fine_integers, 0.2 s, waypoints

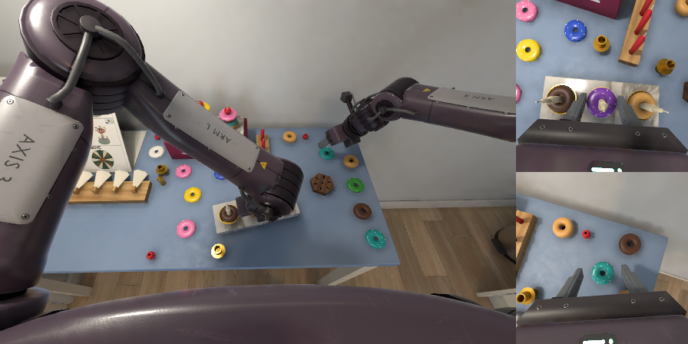R 621 -272 65, 39 16 -91, 38 -93 0, 70. L 404 -8 55, 41 10 -91, 21 -98 -1, 56. Base. Head -2 56. Camera 127 -6 633, 55 -2 -83, -4 -100 0
62096,-27164,6452,-29305,-5703,-6494,6992,40394,-782,5455,-29980,-3204,-6590,5589,0,0,0,-364,9785

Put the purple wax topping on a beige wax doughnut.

62108,-27150,6467,-29314,-5708,-6488,6992,40411,-763,5285,-29978,-3205,-6585,5350,0,13,1,-366,9785
